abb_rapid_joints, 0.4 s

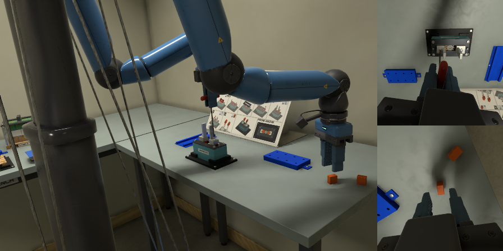R joints 27 8 76 0 -84 6, 435 -394 858, 0 0 -100, -54 -84 0, 34. L joints -36 7 106 0 -112 -166, 395 -10 1013, 0 0 -100, 37 93 0, 16. Torso joints 843. Base. Camera -410 -699 1238, 68 68 -27, 68 -72 -10
T_ROB_R: MoveAbsJ [26.7,7.6,76.2,0.1,-83.7,6.3], vmax, fine, tool0;
T_ROB_R: g_MoveTo 33.9;
T_ROB_L: MoveAbsJ [-35.5,6.5,105.6,0.2,-112.0,-166.3], vmax, fine, tool0;
T_ROB_L: g_MoveTo 15.6;
Set_torso [842.8];
Set_base [0.0,0.0,0.0];

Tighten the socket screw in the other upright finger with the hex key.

T_ROB_L: MoveAbsJ [-35.5,6.8,106.2,0.2,-112.9,-162.2], vmax, fine, tool0;
T_ROB_L: g_MoveTo 8.7;
